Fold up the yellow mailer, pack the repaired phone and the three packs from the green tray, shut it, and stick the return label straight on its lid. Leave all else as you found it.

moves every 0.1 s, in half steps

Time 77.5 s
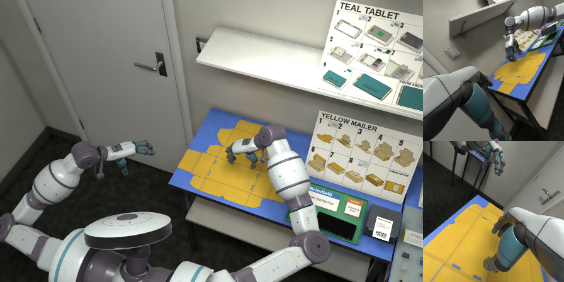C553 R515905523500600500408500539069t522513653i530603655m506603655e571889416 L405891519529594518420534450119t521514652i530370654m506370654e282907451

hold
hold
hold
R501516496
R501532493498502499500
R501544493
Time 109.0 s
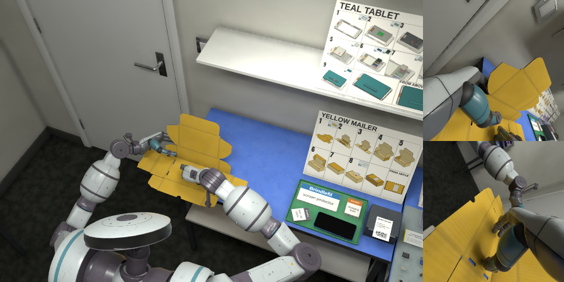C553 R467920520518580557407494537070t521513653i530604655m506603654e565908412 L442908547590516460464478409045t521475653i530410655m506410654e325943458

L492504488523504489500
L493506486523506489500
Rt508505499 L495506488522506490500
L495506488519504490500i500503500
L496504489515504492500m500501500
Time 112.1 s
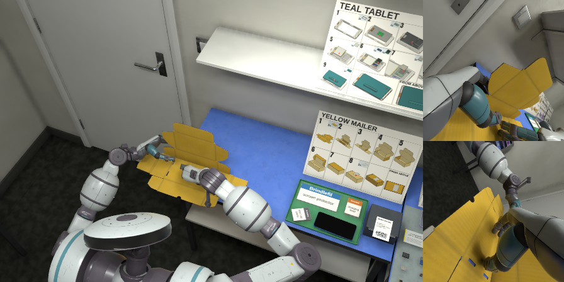C553 R467920520518580557407494537069t521513653i530603655m506603654e565908412 L440909543591516462462497408045t521475653i530409654m506411654e326949450

Rt508501500i501499499 L504508511
L504506511m501501500
L505504510
Li500501500m501500500
Lm500499500
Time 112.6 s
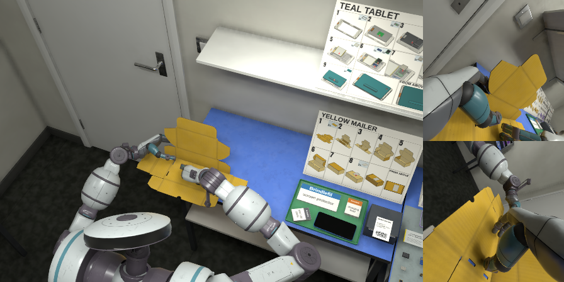C553 R467920520518580557407495537070t521513653i530603654m506603654e564908412 L441910545591516462462497408045t521475653i530408655m506411654e327949452

Lm499498500
Li500502500
Ri501499501 L500502503497500500500
L503502505490498505500
L505500510482498508500i500502500
L505500512478496510500i500502500
L504500514478496510500
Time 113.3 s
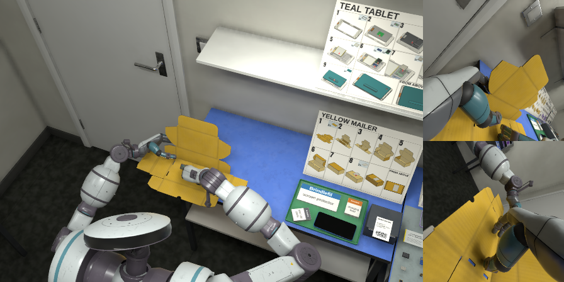C553 R467920520518580557407494537070t521513653i530603655m506603654e565908412 L441910546591515461463486408045t521475653i530409655m505410654e325946455

Rt508501501 L505498512478496510500i500502500
L504496514478496510500
L505500515478496510500
Ri500499500 L505504515477496511500
L505504515477496511500
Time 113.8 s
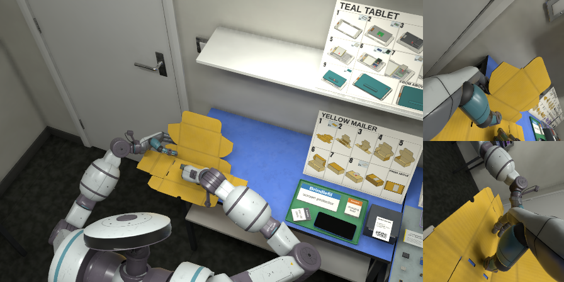C553 R467920520518580557407495537069t521513654i530603655m506603654e565908412 L443909549591515461468465412045t521475653i530410655m505410654e324940461

L505504512478496510500
L503504508
Ri501500500 Li500500499
hold
Rt508500500
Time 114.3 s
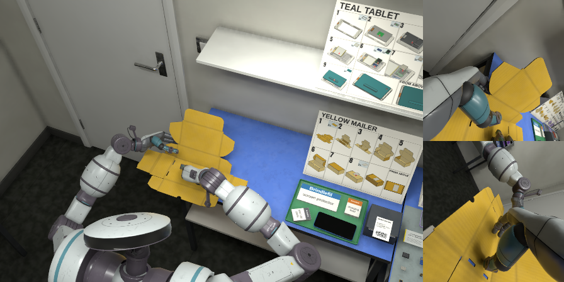C553 R467920520518580557407495537069t521513654i530603655m506603654e565908412 L443910551591515461471456415045t521475653i530410654m505410654e323938464

L500502503499500502500i499500500
hold
Rt508500500
hold
L502502504496498502500
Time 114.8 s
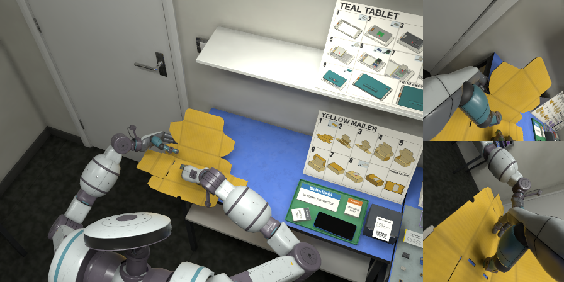C553 R467920520518580557407494537070t521513653i530603655m506603654e565908412 L443910551591516461472455415045t521475653i529409654m505410654e323937464

L503504508489498504500
L504504511482498508500i501500501
Ri500501499 L502504513479496508500
L502504513478496510500i501500500
L504504511478496510500
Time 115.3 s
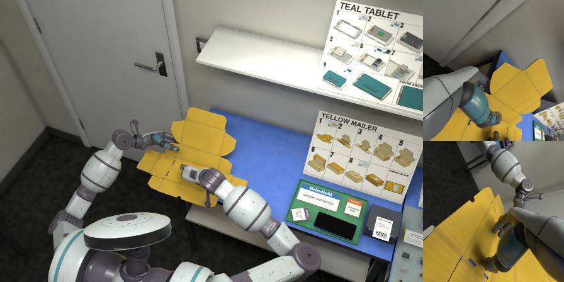C553 R467920520518580557407495537070t521513653i530603654m506603654e565908412 L444910553591515461477440423045t521475653i530409655m505410654e324934468

L504504514479496511500
Ri501500501 L504508514479496511500
L507510514478496510500
L507508514478496510500
L506508511478498510500
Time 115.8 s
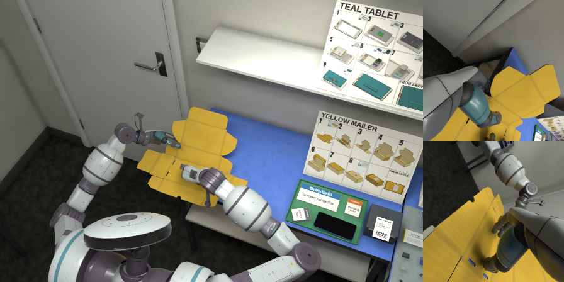C553 R467920520518580557407495537070t521513653i530603655m506603654e565908412 L445912556591516462486425435045t521475653i530409654m505410654e326930474

L505508512479498508500
L504510511482496508500
L504510511482496508500
L503510508485498508500
L502506507
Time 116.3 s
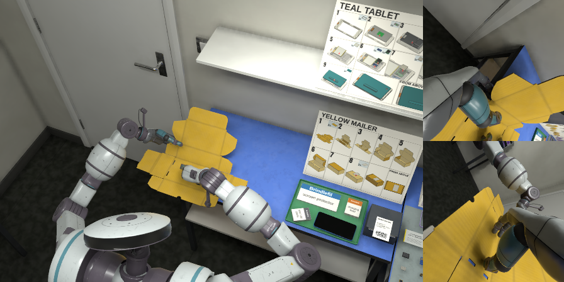C553 R467920520518580557407495537070t521513653i530603655m506603654e565908412 L446914558591515461492415447045t521475653i530409654m505410654e329926478

Rt508499501
hold
hold
R502500501t508498500i500502500m500502500
R502486501500500503500t508494500i501506500m500505500
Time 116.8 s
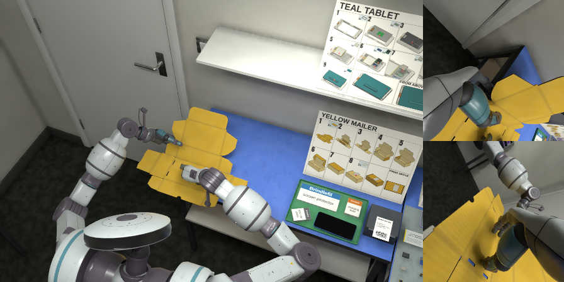C553 R467919520518580557407495537071t524512654i530604655m506604654e565908412 L446914558591516461492415447045t521475653i530409654m505410654e329926479

R493484496508498499500t508489500i500509500m500508500
R484492488518498495500t502486499i500510500m500510500
R475500483524496491500t495489500i499510500m500511500
R475502483525496493500t492492500i500509500m500510500
R474502485525496493500i500506500m500507500
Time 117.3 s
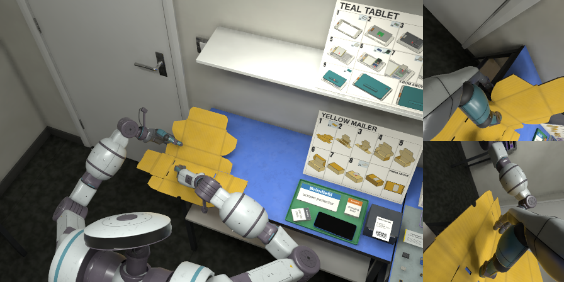C553 R462917517520569569406493534103t524496653i530619655m506619655e564911410 L446914558591516461492415447045t521475653i530409654m505410654e329926479

R475504483524496491500
R475504483524496491500
R478504486522496493500 L500500500
R485502490515498495500
hold
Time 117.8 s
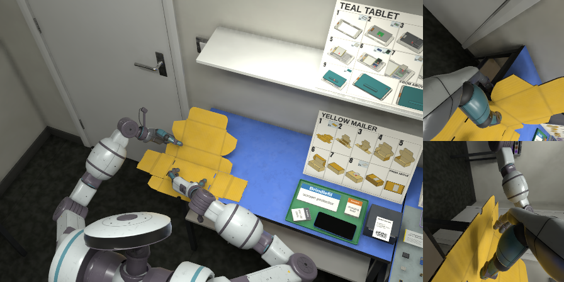C553 R457917515522556580405494530105t522495653i530621655m506621655e561918406 L446914558591516461492415447045t521475653i530409654m505410654e329926479

hold
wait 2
R499508502
R499514502
R499518502
R502516501
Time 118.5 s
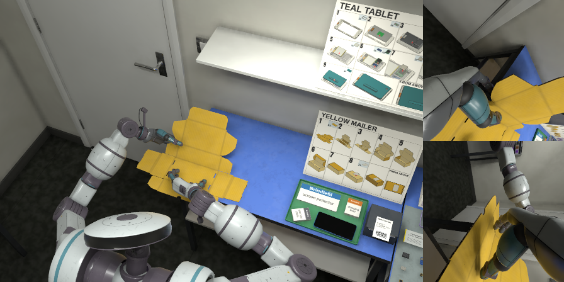C553 R457920515522556580405494530105t522495653i530621655m506621655e561920405 L446914559591516461492415447045t521475653i530409654m505410654e329926479

R502516501
R500516500
hold
hold
Rt504500500
Ri502500500
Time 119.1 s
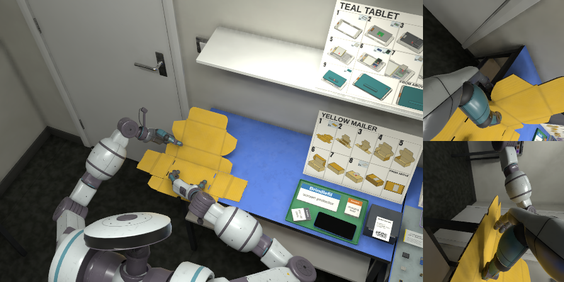C553 R457922515522555580405494530105t519495653i528621655m506621655e561921404 L446914558591516461492415447045t521475653i530409654m505410654e329926479

Rt505500500
R502510501i503500500 L500498500498502499500t501503500i500496500m500496500
R502514501t506500500 L500492497500506494500t501507500i500493500m500492500
R502516501 L501484496501508490500t500510500i500490500m500490500
Rt507500501 L503482497501510490500t500512500i500489500m500489500
Rt508501501i504500500 L503480497501510490500t500512500i500489500m500489500
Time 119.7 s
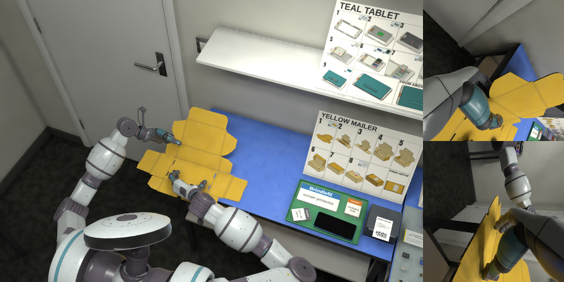C553 R457922515522555581405493530106t518495653i528621654m506621655e561921403 L446911557590511457485416448064t521484653i530399655m505399654e330926479

Rt509501501 L503480497501510490500t500511500i500490500m500490500
Rt510500501 L499482492505510491500t500507500
Ri505499501 L495486488514508491500
Rt511500501 L492488485519506490500
Rt512500500i505499501 L490490484522506490500
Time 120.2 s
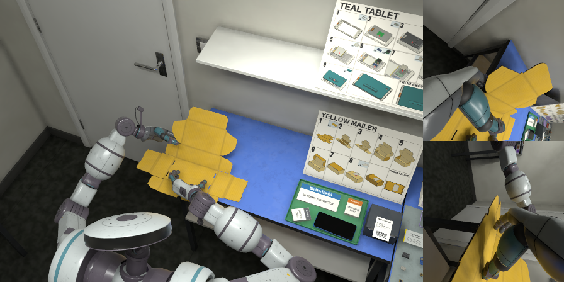C553 R457922515522555581405494530105t518495653i529621655m506621655e560921403 L445906554587508451475422442085t521495653i530390655m505390654e330928478

Ri506499500 L492490485523506489500
Rt512500500 L492496485523506489500
L492496485521504489500
Rt513500501 L492496485521506489500m501500500
Rt513501501 L492496485522506490500
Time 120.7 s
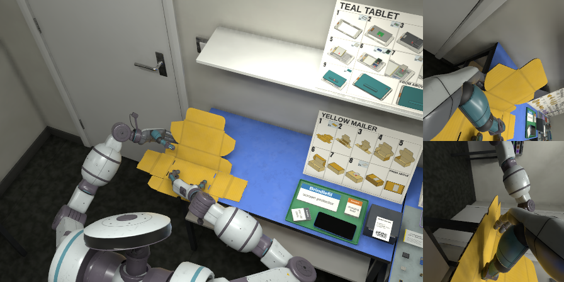C553 R457921515522555581405494530106t519495653i530621654m506621655e561921403 L443904550585510449465438430086t521495653i530389655m505389654e327932472

Ri505498501 L493500483523506489500m501501500
Rt513501500 L492500485522504487500
Rt514501500 L492502485521506489500
L491500486521506489500i499500500
R500518500 L492502485521506489500m499502500
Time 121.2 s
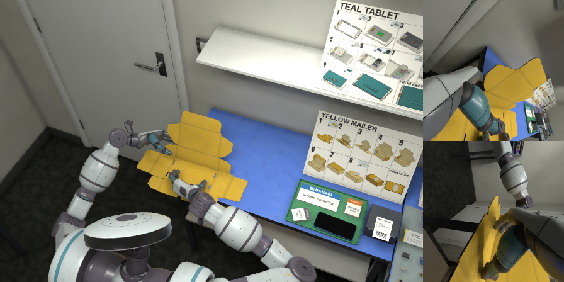C553 R457921515522554581405494530106t520495653i530621655m506621655e561921403 L440904546584513447457456421086t521495653i530389654m506388654e326937466

Rt514501501 L491504486522504487500
L491504486522504487500i500501500
Rt515501501 L491504486521506489500
L491506486521506489500
Ri505498501 L491506486521504489500
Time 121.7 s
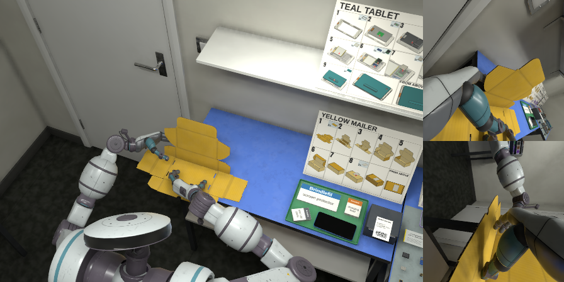C553 R457921515522554581405494530105t520495653i530621655m506621655e561921404 L438904542583515446450477416086t521495653i529389654m505389654e327942460

L491508486522504487500
Rt515501501 L491508486521504489500m500503500
Rt515501500 L491510489519504490500m501503500
Rt516501500 L494508489516504490500
Rt510500500i503499500 L494508489516504490500i501502501
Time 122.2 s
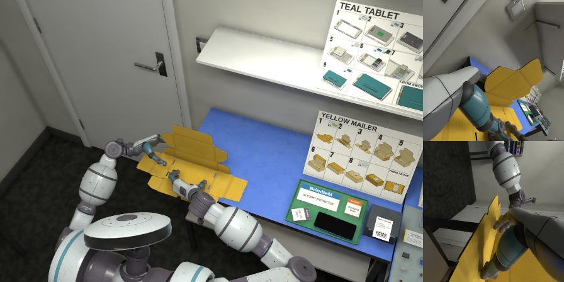C553 R457921515522554581405494530105t521495653i530621655m506621655e561921404 L436906538583517447446497416086t521495653i530389654m506389655e329948454

Rt503504501i501497500m500498500 L492508485514504493500
Rt502505501i500497500 L492504479508502499500
Rt502504501m500499500 L493502478503502503500i500501500
Ri502498501 L491504476502502504500m500503500
Rt504502501 L493506483i499499499
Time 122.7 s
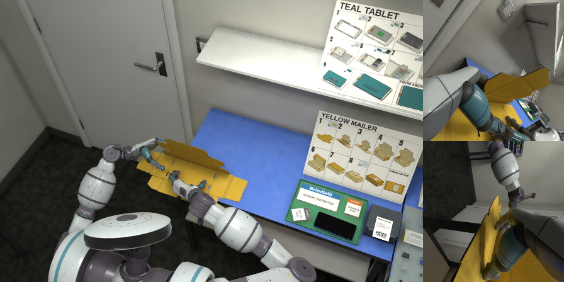C553 R457922514522555581405493530104t517495653i527621654m506619655e561921403 L434907533582520447445504417085t521495653i530391655m506388654e327950450

Rm500501500 L496504489502500501500m500504500
Ri503499500 L500502497
Lm500505500
Ri503498500
L500502500m500505500
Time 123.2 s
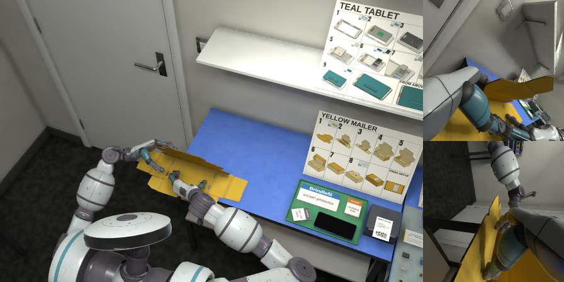C553 R457922514522555581405493530105t516496653i527621654m506620655e560922403 L433908532582521447445504416086t521495653i529390654m506388655e326950449

Ri503498501 L497504495
Ri503499501 L494506489499500502500m500505500
Rt505501501 L492508488
L494508489m500506499
Rt505502501i503498501 L494508492
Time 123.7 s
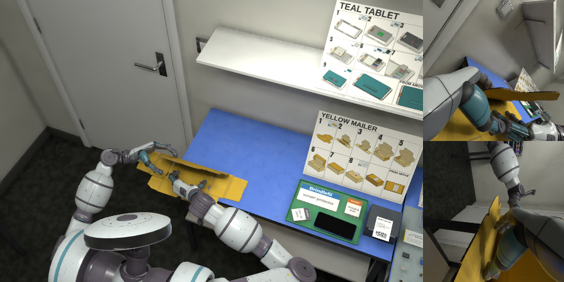C553 R457922514522555581405493530104t516496653i527621655m506620655e561922403 L432909530582521447445504416086t521495653i529390654m506389654e325950446

Rt505504501i503497501m500499500 L494510492
Rt505505501i503496501 L494510492
Rt505506501 L495512490m500505500
Rm500499500 L495510490
Rt505505501 L495510490
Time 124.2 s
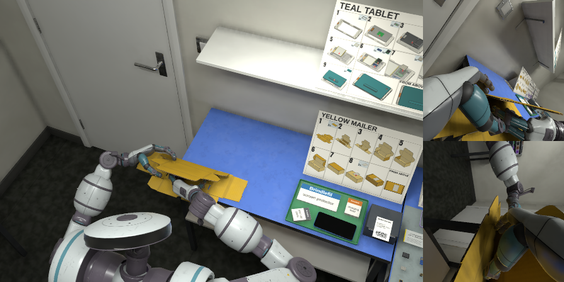C553 R457922514522555581405493530102t516497653i527621655m506619655e561921403 L431910527582521447445504416086t521495653i529390654m506388654e324951444

Rt505503501
Rt505502501i503498500m500501500
Rt505501500 Lm499508500
Rt505500500
Ri503499501 Lm498509500
Rm500501500
Rt505500501 Lm498510500
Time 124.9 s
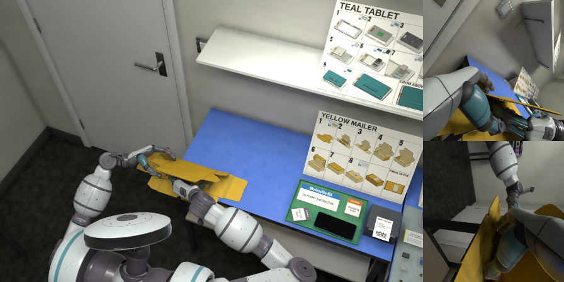C553 R457922514521555581405493530103t516497653i527621655m506620655e561921403 L431911527582521447445505416086t521495653i529390654m506387654e323952443

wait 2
Lm499510499
Rt505501500i503499500 Lm499511499
Rt505502501i503498500m500499500
hold
Rt505501501
Ri503498501 Lm499511499
Rt505500500i503499501m500501500
hold
Rt505499500
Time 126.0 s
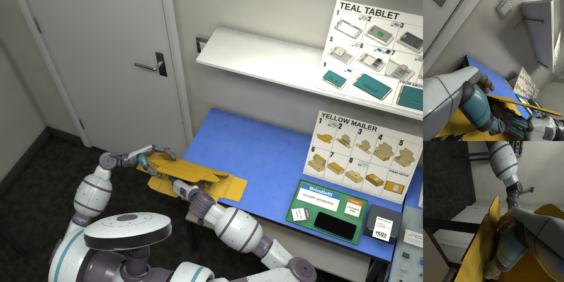C553 R457922514521555581405493530103t516497653i527621655m506620655e561921403 L431911527582521447445505416086t521495653i529390654m506389654e323952443

hold
Lm499511499
hold
hold
Lm499512500
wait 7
Lm498511499
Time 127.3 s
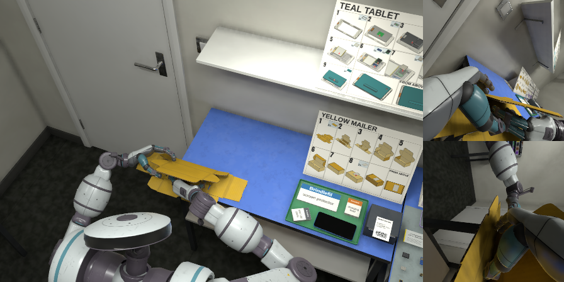C553 R457922514521555581405493529103t516497653i527621655m506620655e561921403 L431911527583521448446505416085t521495653i529390654m506389655e323952443

hold
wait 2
Lm499511498
L502504501496500502500
L503498505495500503500
L505494510493500505500m500510499
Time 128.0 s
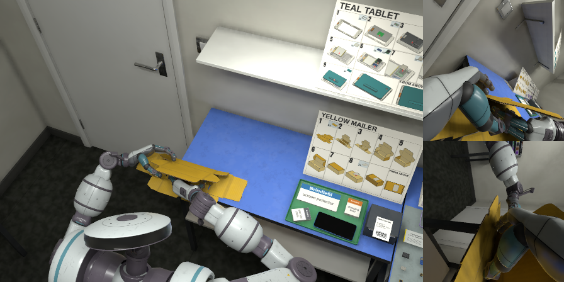C553 R457922514521555581405493529103t516497653i527621655m506620655e561921403 L431910528583521447446504416084t521495653i529390654m505392654e324952443

L505490512493498505500m500508499
L507492514
L507492517496500502500m500503500
L508494518m500500501
L510496519m500498501
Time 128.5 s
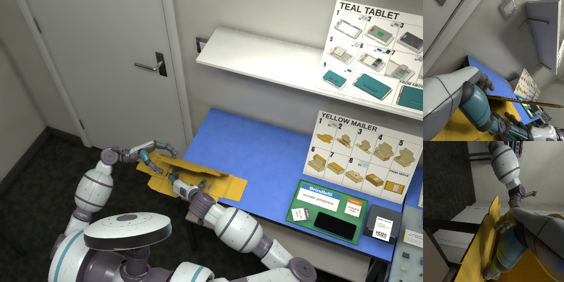C553 R457922514521555581405493530104t516497653i527621655m506620655e561921403 L433908531582520447446500416082t521495653i529390654m505397654e324949448

L511498518498498499500m500496500
L508498518m501496500
L505502518497500497500m501496500
L504502520497500497500m500497500
L508500521493498499500m500497500
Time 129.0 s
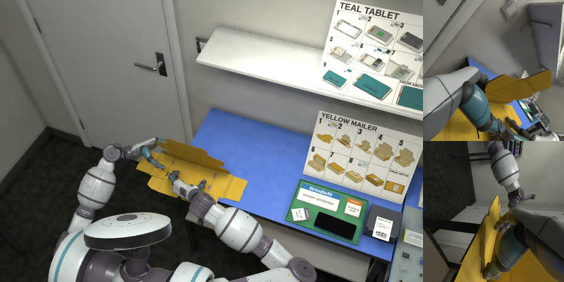C553 R457922514521555581405493530104t516497653i527621655m506620655e561921403 L434907535583518447446500416085t521495653i529390654m506390654e327949451

L510494522485496505500
L511494523478496510500m500499501
L510494525474496512500
L510496525478496510500
L508500521483496507500m500501500
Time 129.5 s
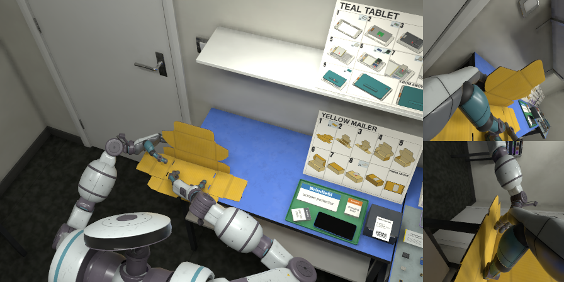C553 R457922514521555581405493530104t516497653i527621655m506620655e561921403 L437905541583514447449481416086t521495653i529390654m506389655e326944457

L507504519488496505500
L508506521489498504500
L510506522492498501500
L508512521
L505516515497498497500
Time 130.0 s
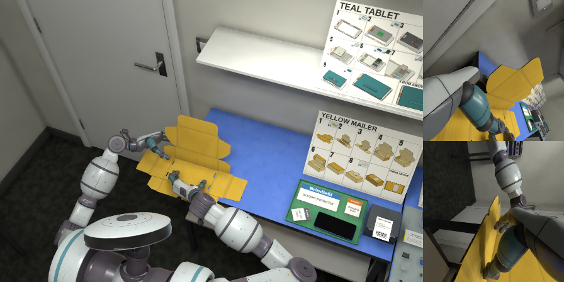C553 R457922514521555581405493530104t516497653i527621655m506620655e561921403 L439907545584511447451474417085t521495653i529390654m506389655e328943461

L503510508
hold
hold
hold
L482506508505500504500
L463512512509498508500
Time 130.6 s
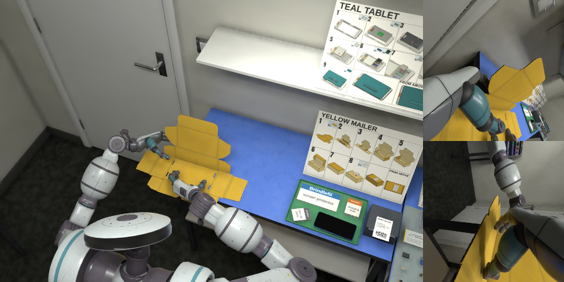C553 R457922514521555581405493530103t516497653i527621655m506620655e561921403 L437908546584513448451475416085t521495653i529390654m506389655e329943461

L451516516512498511500
L453516512512498511500
L454516513512498511500
L455514511512498511500
L468512503
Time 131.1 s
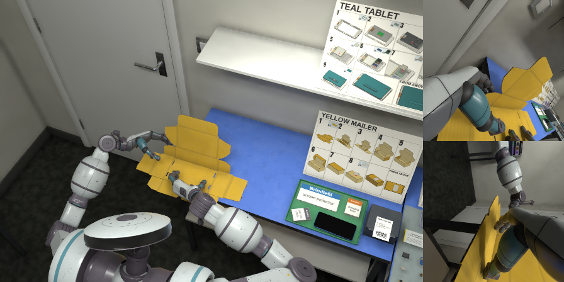C553 R457922514521555581405493530104t516497653i527621655m506620655e561921403 L426912549584525451455480413085t521495653i529390654m506389655e320940459

L483508495
L492510488
L495506485
L493502483
L493496483
